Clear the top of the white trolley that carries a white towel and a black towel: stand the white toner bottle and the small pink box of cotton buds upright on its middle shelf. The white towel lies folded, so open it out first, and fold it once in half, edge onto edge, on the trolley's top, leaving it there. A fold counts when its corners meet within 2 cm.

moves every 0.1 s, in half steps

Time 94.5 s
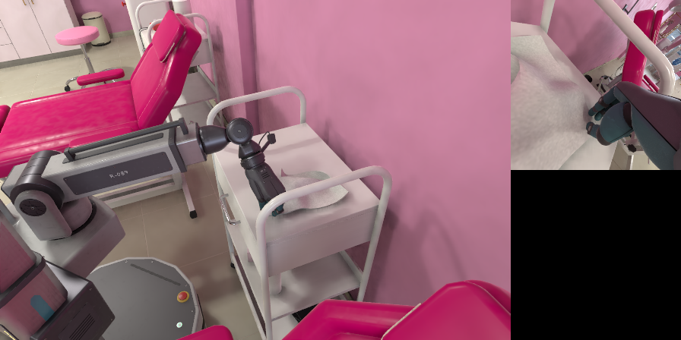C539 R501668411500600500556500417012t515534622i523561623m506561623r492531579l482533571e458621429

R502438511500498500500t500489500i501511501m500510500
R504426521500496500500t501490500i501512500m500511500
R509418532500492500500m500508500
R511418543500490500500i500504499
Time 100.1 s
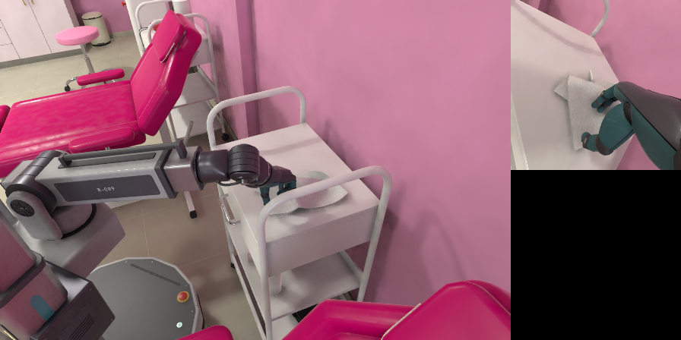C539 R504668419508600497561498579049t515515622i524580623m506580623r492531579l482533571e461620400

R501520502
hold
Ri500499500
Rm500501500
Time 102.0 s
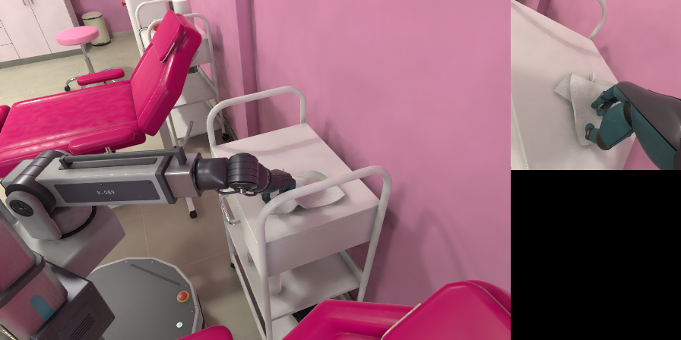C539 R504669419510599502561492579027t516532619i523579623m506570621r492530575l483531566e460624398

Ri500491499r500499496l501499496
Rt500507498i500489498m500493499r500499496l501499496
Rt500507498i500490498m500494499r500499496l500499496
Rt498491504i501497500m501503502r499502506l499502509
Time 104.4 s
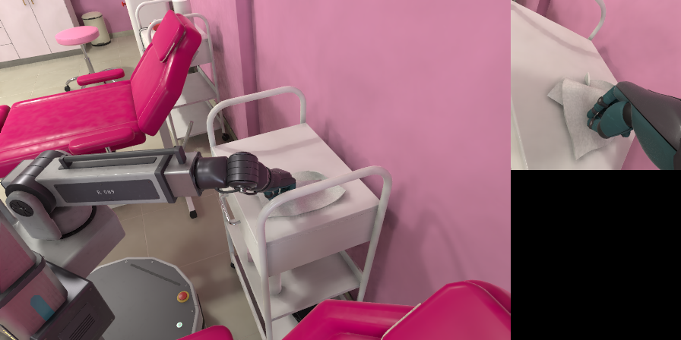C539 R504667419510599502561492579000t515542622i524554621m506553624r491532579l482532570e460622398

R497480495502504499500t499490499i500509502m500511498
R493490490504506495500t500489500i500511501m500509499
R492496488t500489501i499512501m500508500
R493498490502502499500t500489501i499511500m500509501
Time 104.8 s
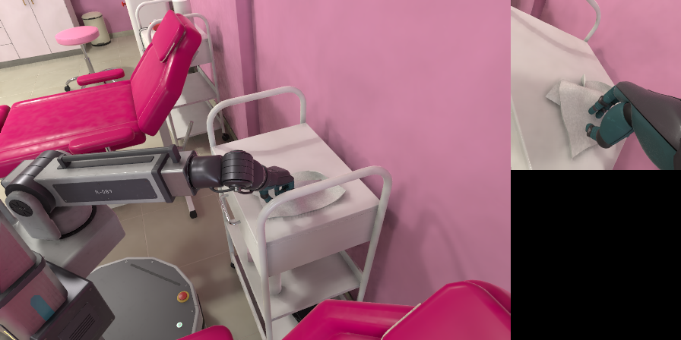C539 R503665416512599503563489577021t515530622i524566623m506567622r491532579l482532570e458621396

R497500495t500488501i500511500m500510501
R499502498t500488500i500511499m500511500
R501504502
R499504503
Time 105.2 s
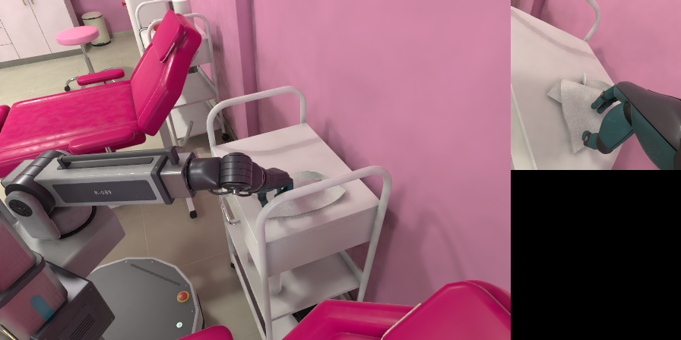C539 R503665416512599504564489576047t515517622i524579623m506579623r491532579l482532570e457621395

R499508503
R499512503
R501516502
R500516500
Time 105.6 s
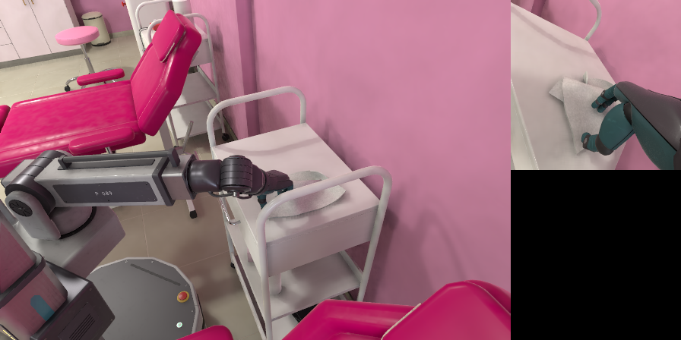C539 R503667416512599504563489576050t515515622i523580623m506580623r491532579l482532570e457623395

R500512500
R499508503
R499506503
hold
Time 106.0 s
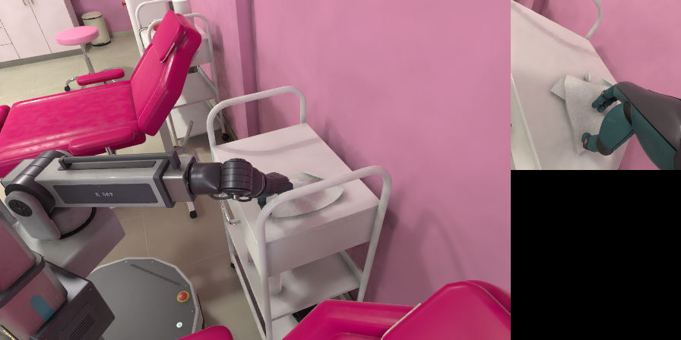C539 R502669416512599504564489576050t514515622i523581623m506581623r491532579l482532570e457624395

hold
Rt501499501i501499501
Rt501502500i501496500m500498500
R501506502498500501500t501505500i500494500m500495500
R501508502t501504500i500497500
Ri500495500m500495500
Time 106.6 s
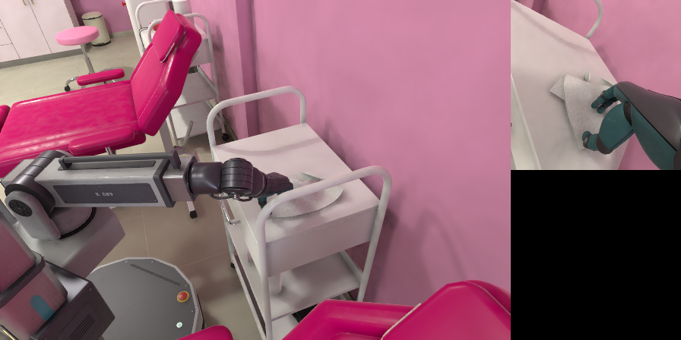C539 R503669416512599503564490576045t514518622i524579623m506577623r491532579l482532570e457624396

R500508500500500500500m500495500
R500508500502500499500
Rt500501500m500495500
R501508502502500499500t500503500i500495500m500495500
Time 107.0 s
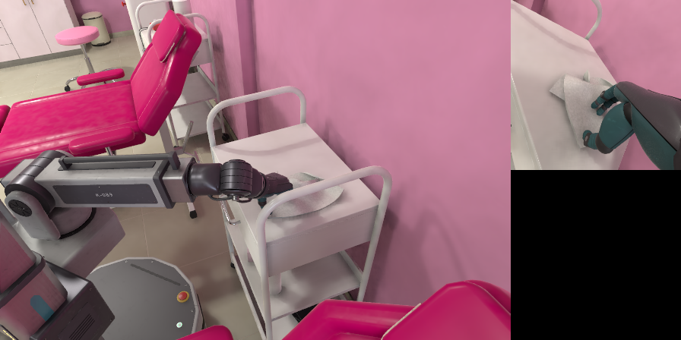C539 R502669416513599505564488576041t515519622i524579623m506573623r491532579l482532570e457625395

R501508502502500499500
R500506500503500498500t501503501i500495500m500495500
R500506500502500496500t501503501i500495500m500495500
R498508501502500496500t501503501i500494500
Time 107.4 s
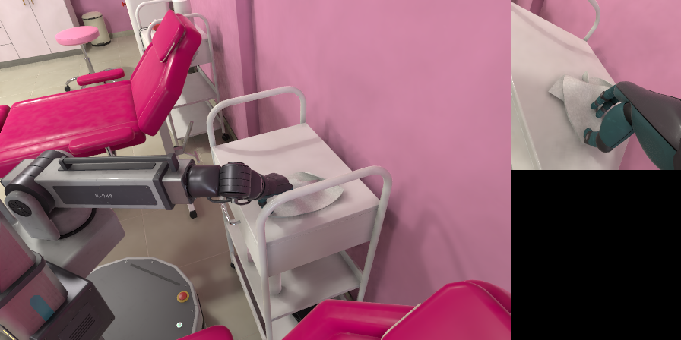C539 R503669416515599507564485576033t514523622i524576623m506566623r491532579l482532570e456625394

Rt501504500i500493500m500495500
R501508502502500499500t501504500i500492500m500495500
Rt501503500i500491499m500495500
R501506502502500499500t501503500i499490499m500495500
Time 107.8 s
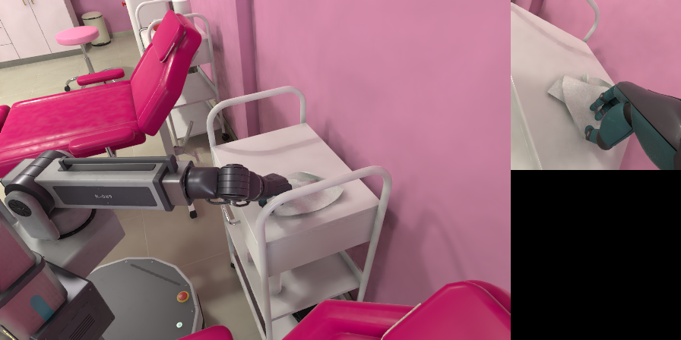C539 R502669416516598508563484576023t514528621i524572624m506560623r491532579l482532570e456626394

Ri499490499m500495500
Rt500503501i499493500m500495500
Ri500494500m500495500
Rt500503501i500493499m500495500
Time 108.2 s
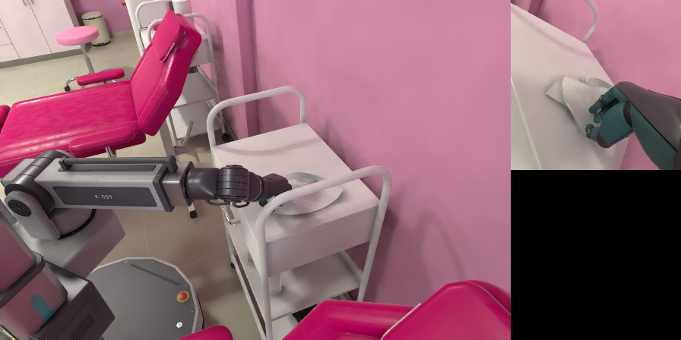C539 R502669416517598509563483575015t515531622i524567623m506555623r491532579l482532570e455626394

Rt500504500i500492499m500495500
Rt501505500i499493499m500495500
Rt501505500i499493499
Rt501504500i499499500
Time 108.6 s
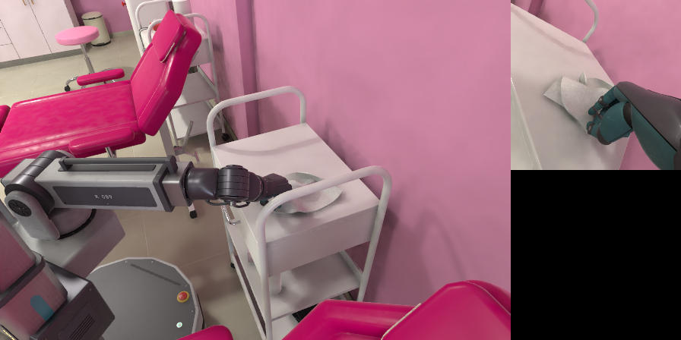C539 R503669416517598509563483575003t515537622i524561623m506548623r491532579l482532570e455626394

Rt500504500
Rt500505500
Rt500505500
R501506502t500505500
Rt500506499
Rt500500499i500493498m500503499
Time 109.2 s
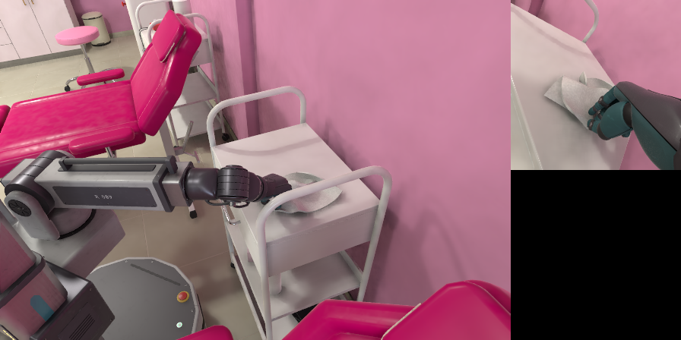C539 R502669416517598509563483575000t515541623i524562623m506550624r491532579l482532570e455626394

R501506502502498499500t500495499i500495499m500510500
R501504502503498498500t500489499i500499500m500509499
Rt500485499i500504500m500513499
Rt500481499i500509500m500514499
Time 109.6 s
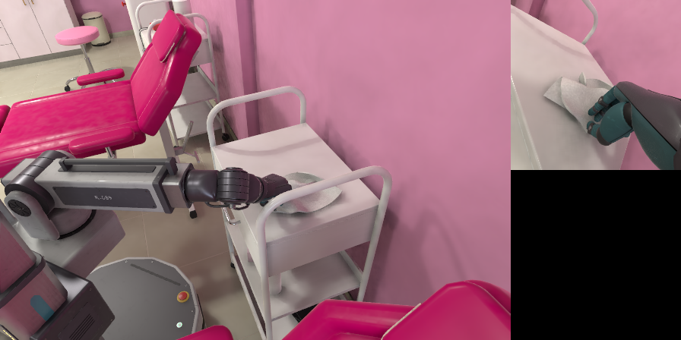C539 R503669416518598511562481576011t515534621i524561623m506559623r491532579l482532570e455627393

Rt500480499i500516500m500518499
R499502503t501478499i499520499m500514500
Rt501478499i499521497m500511500
R500502500t501478500i499518496m500508501
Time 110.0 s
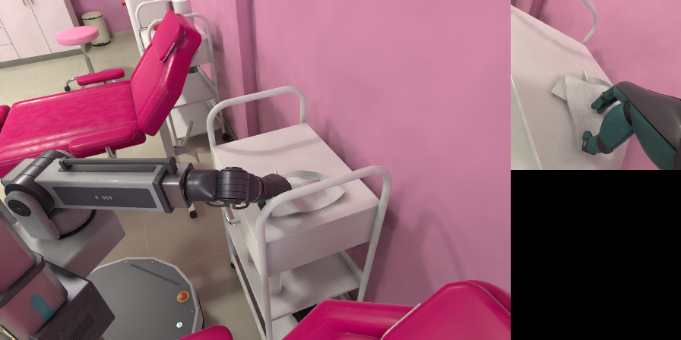C539 R502669416517598510562481576050t515514619i523581623m506578622r491532579l482532570e455627393

R500502500498500501500i500505499m500501501
R501504502497502502500t500499503i500491502m500495500r500499498l500500499
R501506502497500502500t500512503i500484502m500490499r500499496l501499497
R501506502497500502500t501518502i500484501m500490498l502499496
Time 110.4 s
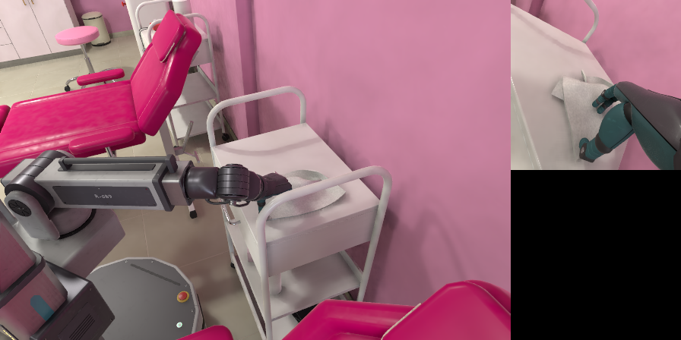C539 R502669415516598508563484576055t515508621i523580623m506576623r491531577l482532569e456626394

R502506503t501516500r500499496l502500496
R501504504498500501500t501511499i500493499m500495499r500499496l502500496
R501504504498500501500t500491500i501511500m500513501r500501503l499500502
R501504504498500501500t500486501r500501503l500500504
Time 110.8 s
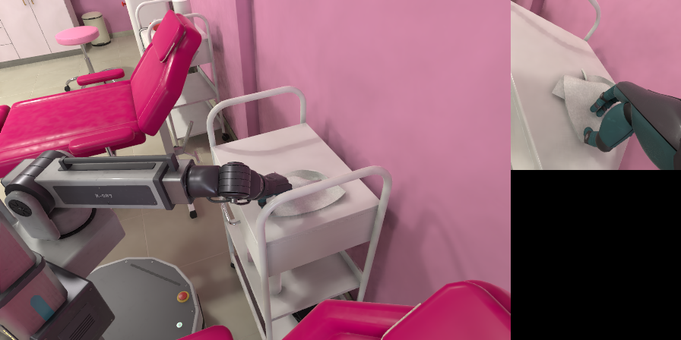C539 R502669416514599506563486576033t515523621i523571622m506571621r491530574l483531564e456625394

R501504502497500502500t500484501
R501504502493500504500t500486501i500504500m500504501r500500501l500501502
R501506502494500506500t500488501l499501502
R501508502494500506500
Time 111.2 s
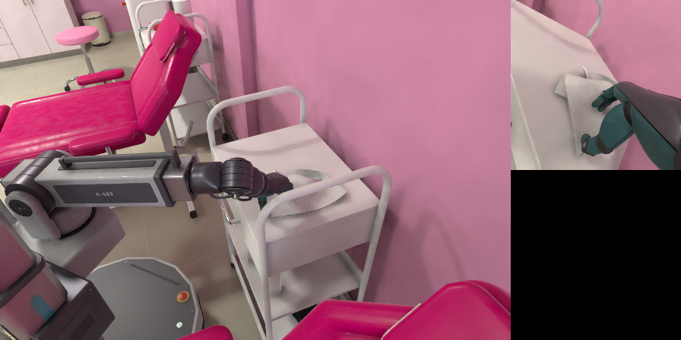C539 R502669416511599503564491576055t514512621i524582623m506582623r491531578l483532569e458624396

Rl500501502
hold
Rt501494500
Rt501495500
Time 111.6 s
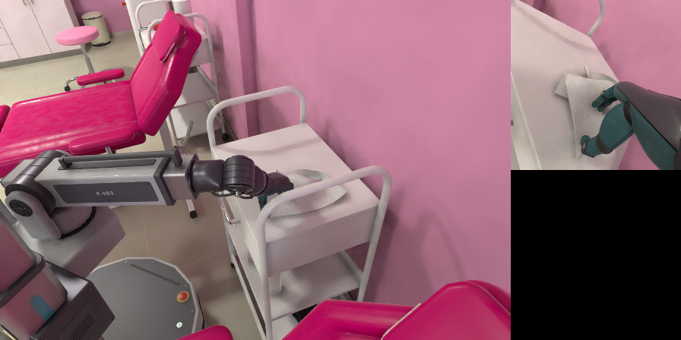C539 R502669416510600501564493576057t514511621i524582623m506582623r491531578l482532570e458624396

Rt502497500i500501500l500500501
R501506502499500506500t502499499
R501508502496500512500t502500499
Rt502500499
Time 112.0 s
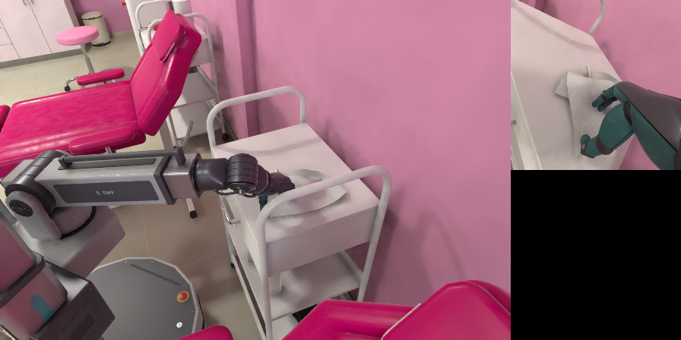C539 R503670416505600500564497577057t516511620i524583623m506583623r491531578l482532570e460623397

R501506502498500504500m500500499
hold
hold
Rt500499500m500499500
hold
Rt499499500m500499501
hold
hold
Rt499499500
hold
hold
Rt499499500
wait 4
Ri501500501
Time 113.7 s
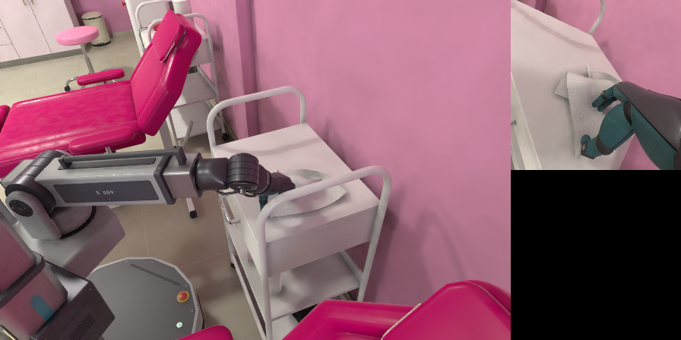C539 R503670416505600500564497577057t515511620i524583623m506583623r491531578l482532570e461623397

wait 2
Rt500499500
hold
Ri501501499
Rt500499500i501501499
Ri501502498
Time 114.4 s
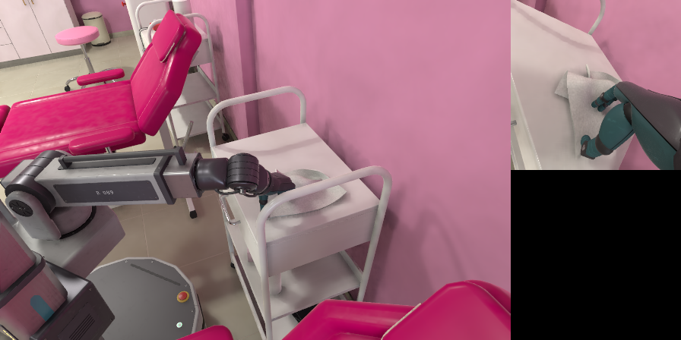C539 R503670416505600500564497576057t515510620i524582624m507583623r491531578l482532570e461623397

hold
Rt500498500m499499500
hold
Ri500501500
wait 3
Ri501501501
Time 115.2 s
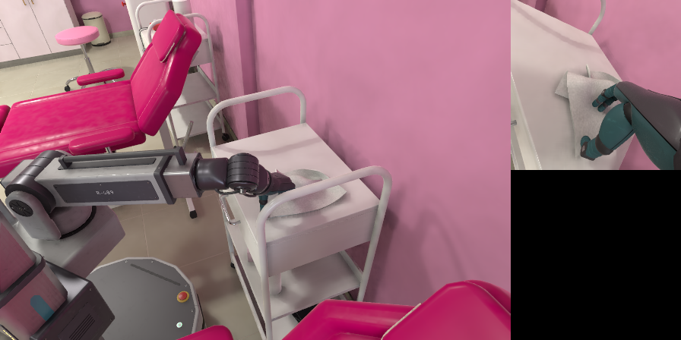C539 R503670416505600500564497577058t515509620i524583622m506582623r491531578l482532570e461623397

hold
hold
Rm500499501
hold
hold
Rt500498500i501500500
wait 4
Rt500498500i500500501
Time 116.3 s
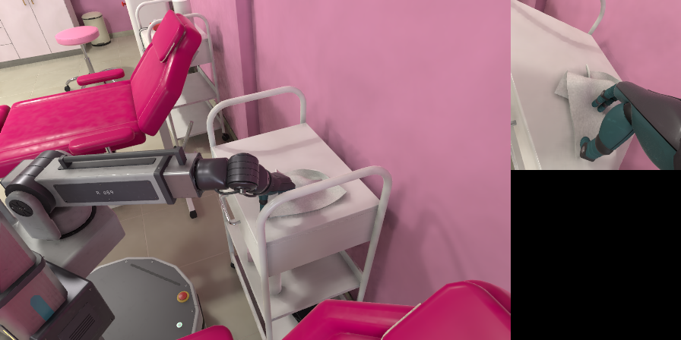C539 R503670416505600500564497576059t515508620i524583623m506582623r491531578l482532570e461623397

Rm500500499
hold
Rt500502501m500501499
Rt500505502
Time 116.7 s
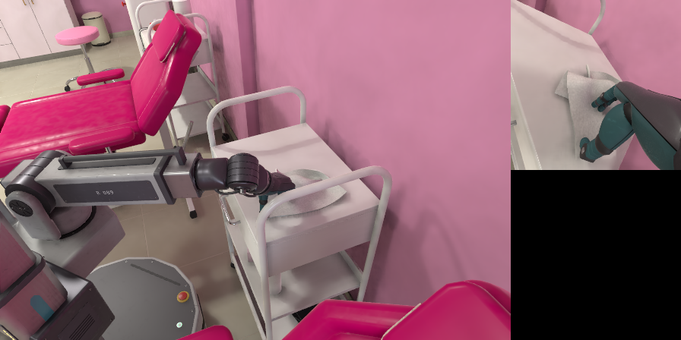C539 R503670416505600500564497577060t514507620i524582624m506582622r491531578l482532570e461623397

Rt500505501i500501499
Rt501506501i500501499
Ri500502498
R501508502t501504500m500500501
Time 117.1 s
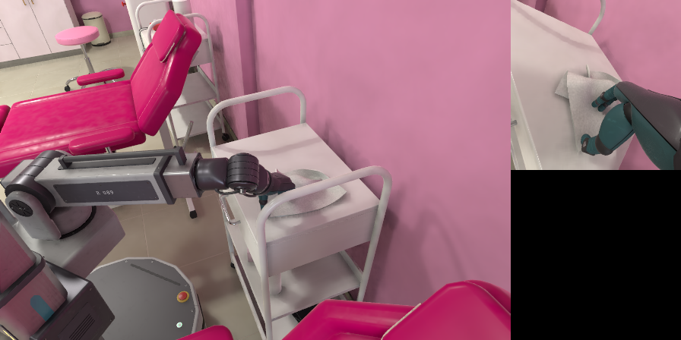C539 R502670416505600500564497577055t515512621i524583624m506583622r491531578l482532570e461623397

hold
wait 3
Rt501500500i500500501
Ri500499501
Rt500499501
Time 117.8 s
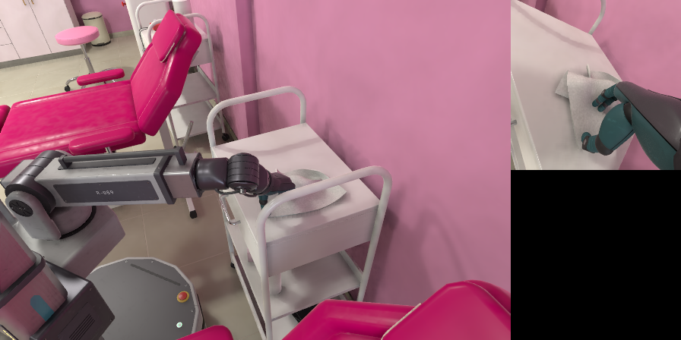C539 R503670416505600500564497577053t515515621i524583623m506582623r491531578l482532570e461623397

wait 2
Rt500498500
hold
Rt500497500
Ri500499500
Ri500499501
hold
Rt500498500
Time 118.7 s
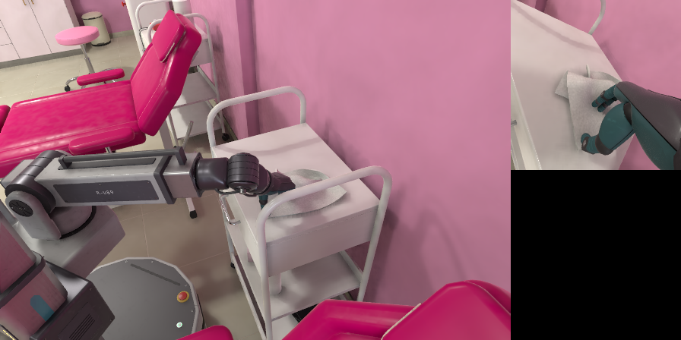C539 R503670416505600500564497577054t515514621i524583623m506582623r491531578l482532570e461623397

R501510502i500499500m500501500
hold
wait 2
Ri500499499
Rt501500500m500502501
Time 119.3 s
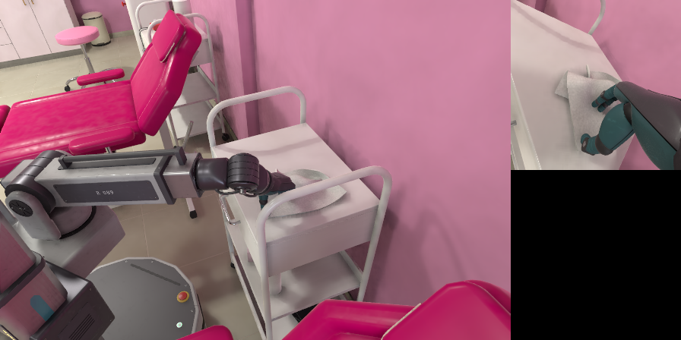C539 R503670416505600500564497577054t515513621i524583623m506582623r491531578l482532570e461623397

hold
Rt500501500
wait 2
R500506500
Rt501501499
Ri500498501m500502500
hold
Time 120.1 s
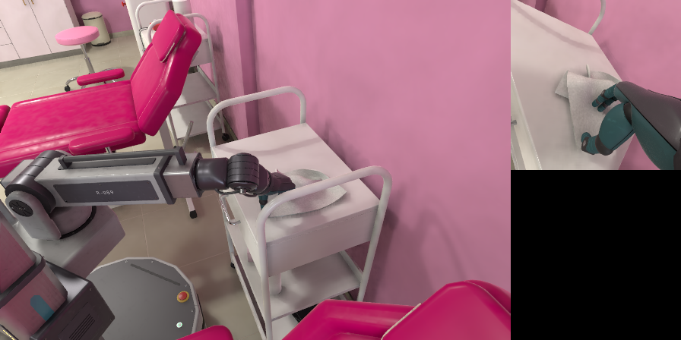C539 R503670416505600500564497577053t516515620i524583623m506583623r491531578l482532570e461623397

hold
hold
hold
R498504501502500496500t499494501i500503500m500507500
R498500501508500490500t499489502i500508500m500512500
